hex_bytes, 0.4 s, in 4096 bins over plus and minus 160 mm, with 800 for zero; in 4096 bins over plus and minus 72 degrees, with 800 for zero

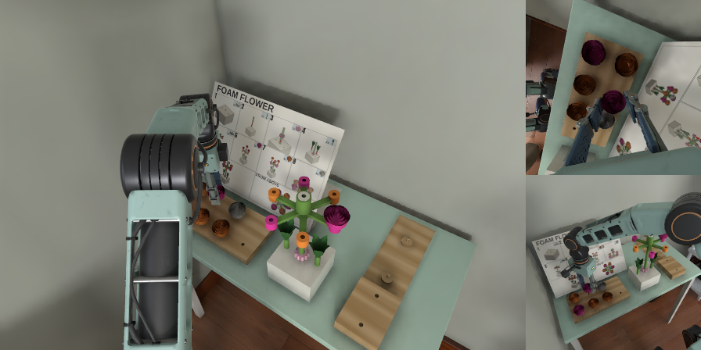R -174 757 655, 0 100 0, 1 0 100, 47. Base. Camera 842, -4 73 68, 100 6 0

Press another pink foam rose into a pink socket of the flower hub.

6C25B840B800800800BB8800800800
